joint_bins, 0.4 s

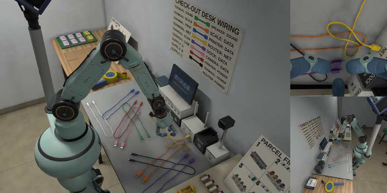R joints 22 31 121 -13 6 2, 452 -199 122, 27 -16 -95, 94 -17 30, 23, tips 0 -20 133, 17 10 132, -17 10 133. Torso joints 322. Base. Camera -78 -919 1112, 36 68 -63, 88 -47 0

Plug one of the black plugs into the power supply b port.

131 124 127 145 153 54 42 128 128 128 128 128 128 128 128 128 128 128 128 128
